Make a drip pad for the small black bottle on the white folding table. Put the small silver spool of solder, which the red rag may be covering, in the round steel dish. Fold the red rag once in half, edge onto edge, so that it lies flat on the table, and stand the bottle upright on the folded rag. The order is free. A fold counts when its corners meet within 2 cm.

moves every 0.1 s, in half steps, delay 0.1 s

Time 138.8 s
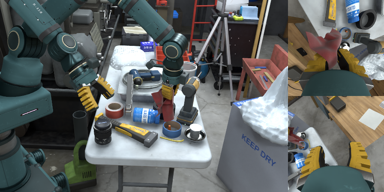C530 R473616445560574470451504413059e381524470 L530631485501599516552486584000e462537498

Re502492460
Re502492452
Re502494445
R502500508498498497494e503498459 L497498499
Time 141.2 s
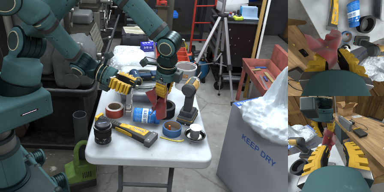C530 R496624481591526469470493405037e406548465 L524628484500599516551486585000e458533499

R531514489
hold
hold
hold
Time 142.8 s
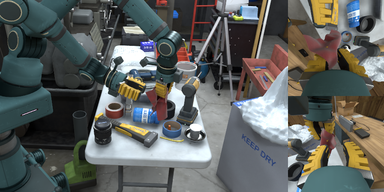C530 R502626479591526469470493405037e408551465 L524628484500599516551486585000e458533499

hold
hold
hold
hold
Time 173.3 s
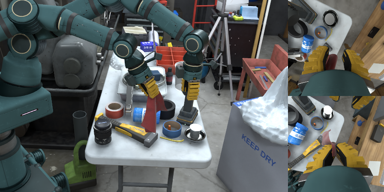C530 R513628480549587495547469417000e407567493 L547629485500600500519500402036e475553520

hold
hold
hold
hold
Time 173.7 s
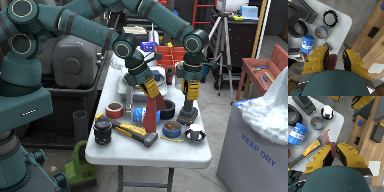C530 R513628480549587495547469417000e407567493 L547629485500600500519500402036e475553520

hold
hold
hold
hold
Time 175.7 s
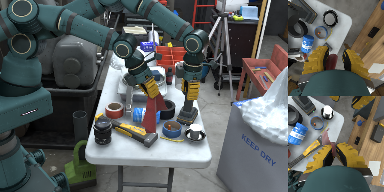C530 R513628480549587495547469417000e407567493 L547629485500600500519500402036e475553520

hold
hold
hold
hold
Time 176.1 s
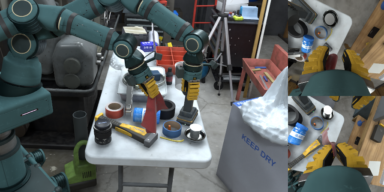C530 R513628480549587495547469417000e407567493 L547629485500600500519500402036e475553520

hold
hold
hold
hold
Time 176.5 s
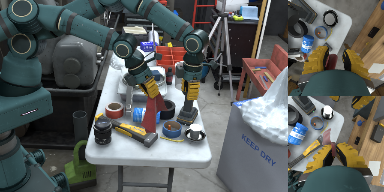C530 R513628480549587495547469417000e407567493 L547629485500600500519500402036e475553520

hold
hold
hold
hold
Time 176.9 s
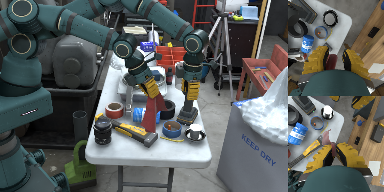C530 R513628480549587495547469417000e407567493 L547629485500600500519500402036e475553520

hold
hold
hold
hold
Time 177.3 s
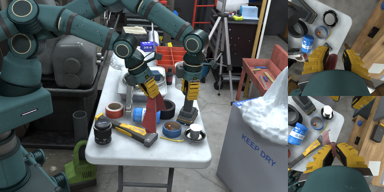C530 R513628480549587495547469417000e407567493 L547629485500600500519500402036e475553520

hold
hold
hold
hold
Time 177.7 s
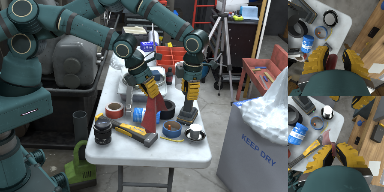C530 R513628480549587495547469417000e407567493 L547629485500600500519500402036e475553520

hold
hold
hold
hold
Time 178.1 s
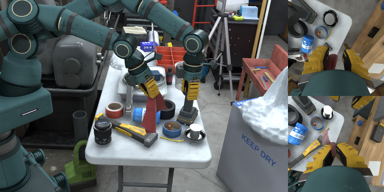C530 R513628480549587495547469417000e407567493 L547629485500600500519500402036e475553520

hold
hold
hold
hold
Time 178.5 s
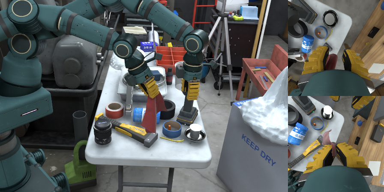C530 R513628480549587495547469417000e407567493 L547629485500600500519500402036e475553520

hold
hold
hold
hold
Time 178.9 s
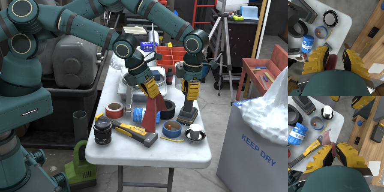C530 R513628480549587495547469417000e407567493 L547629485500600500519500402036e475553520

hold
hold
hold
hold
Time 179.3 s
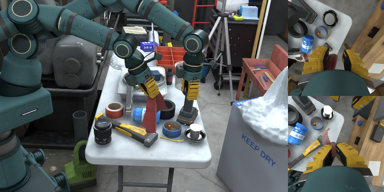C530 R513628480549587495547469417000e407567493 L547629485500600500519500402036e475553520

hold
hold
hold
hold
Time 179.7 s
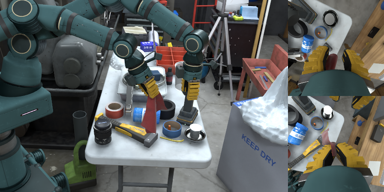C530 R513628480549587495547469417000e407567493 L547629485500600500519500402036e475553520

hold
hold
hold
hold
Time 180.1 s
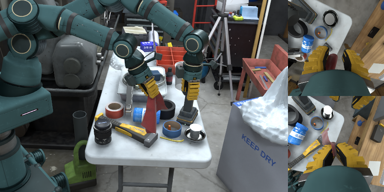C530 R513628480549587495547469417000e407567493 L547629485500600500519500402036e475553520

hold
hold
hold
hold
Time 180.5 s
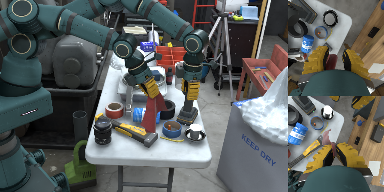C530 R513628480549587495547469417000e407567493 L547629485500600500519500402036e475553520

hold
hold
hold
hold
hold
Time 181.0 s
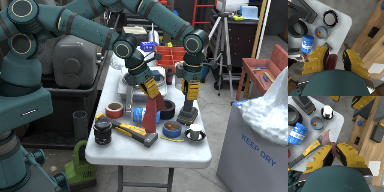C530 R513628480549587495547469417000e407567493 L547629485500600500519500402036e475553520

hold
hold
hold
hold
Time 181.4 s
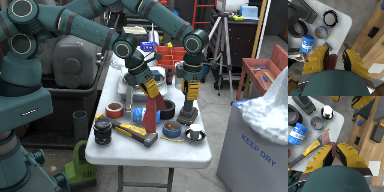C530 R513628480549587495547469417000e407567493 L547629485500600500519500402036e475553520

hold
hold
hold
hold
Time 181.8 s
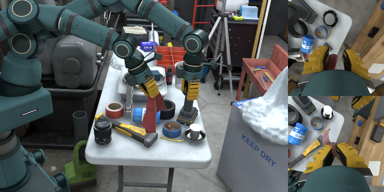C530 R513628480549587495547469417000e407567493 L547629485500600500519500402036e475553520

hold
hold
hold
hold
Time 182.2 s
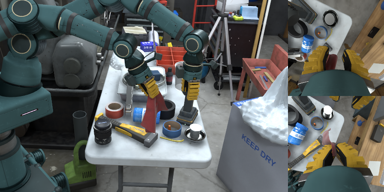C530 R513628480549587495547469417000e407567493 L547629485500600500519500402036e475553520

hold
hold
hold
hold
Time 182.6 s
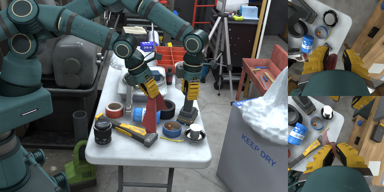C530 R513628480549587495547469417000e407567493 L547629485500600500519500402036e475553520

hold
hold
hold
hold
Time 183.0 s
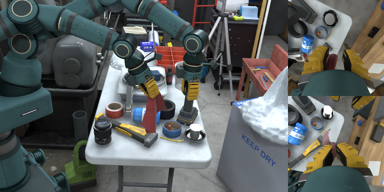C530 R513628480549587495547469417000e407567493 L547629485500600500519500402036e475553520

hold
hold
hold
hold
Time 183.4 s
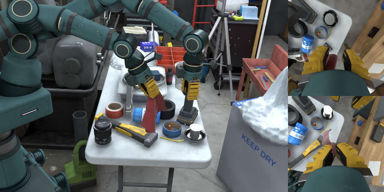C530 R513628480549587495547469417000e407567493 L547629485500600500519500402036e475553520

hold
hold
hold
hold
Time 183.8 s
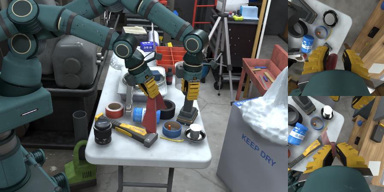C530 R513628480549587495547469417000e407567493 L547629485500600500519500402036e475553520

hold
hold
hold
hold
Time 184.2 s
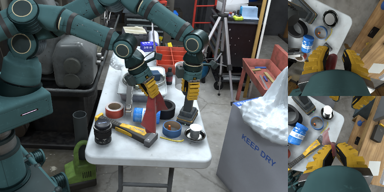C530 R513628480549587495547469417000e407567493 L547629485500600500519500402036e475553520

hold
hold
hold
hold
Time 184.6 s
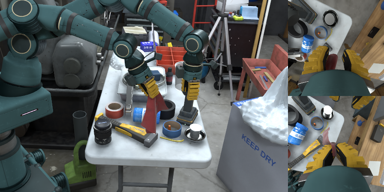C530 R513628480549587495547469417000e407567493 L547629485500600500519500402036e475553520

hold
hold
hold
hold
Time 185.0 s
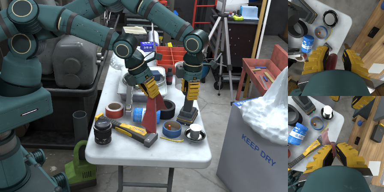C530 R513628480549587495547469417000e407567493 L547629485500600500519500402036e475553520

hold
hold
hold
hold
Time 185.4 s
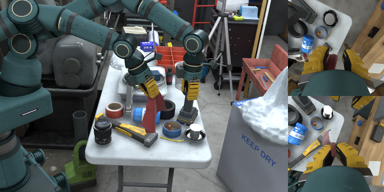C530 R513628480549587495547469417000e407567493 L547629485500600500519500402036e475553520

hold
hold
hold
hold
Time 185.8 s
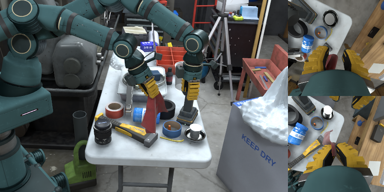C530 R513628480549587495547469417000e407567493 L547629485500600500519500402036e475553520

hold
hold
hold
hold
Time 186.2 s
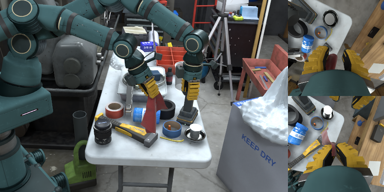C530 R513628480549587495547469417000e407567493 L547629485500600500519500402036e475553520

hold
hold
hold
hold
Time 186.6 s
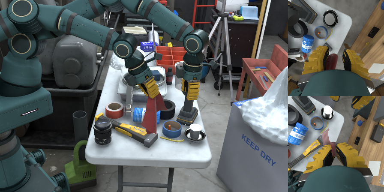C530 R513628480549587495547469417000e407567493 L547629485500600500519500402036e475553520

hold
hold
hold
hold
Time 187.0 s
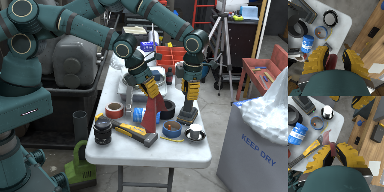C530 R513628480549587495547469417000e407567493 L547629485500600500519500402036e475553520

hold
hold
hold
hold
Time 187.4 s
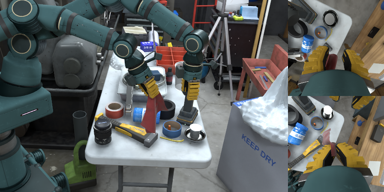C530 R513628480549587495547469417000e407567493 L547629485500600500519500402036e475553520

hold
hold
hold
hold
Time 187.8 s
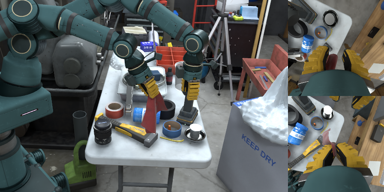C530 R513628480549587495547469417000e407567493 L547629485500600500519500402036e475553520

hold
hold
hold
hold
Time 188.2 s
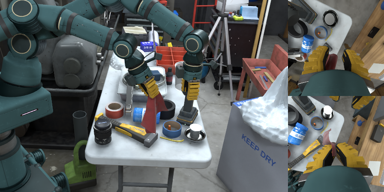C530 R513628480549587495547469417000e407567493 L547629485500600500519500402036e475553520

hold
hold
hold
hold
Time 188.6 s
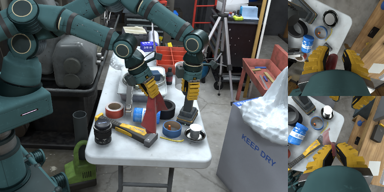C530 R513628480549587495547469417000e407567493 L547629485500600500519500402036e475553520

hold
hold
hold
hold
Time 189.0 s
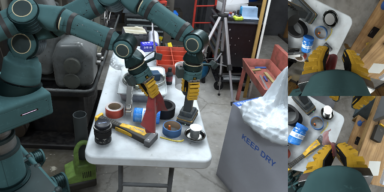C530 R513628480549587495547469417000e407567493 L547629485500600500519500402036e475553520

hold
hold
hold
hold
